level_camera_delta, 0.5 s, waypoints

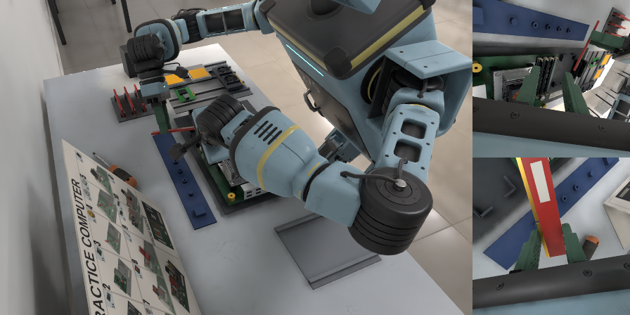R -200 642 844, 20 86 -47, -3 -47 -88, 31. L -84 574 688, -25 77 59, -32 -64 70, 33. Base. Camera 732, -1 66 75, 100 2 0

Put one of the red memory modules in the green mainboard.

R504497473485485506495 L471507530509500504503 B500500500
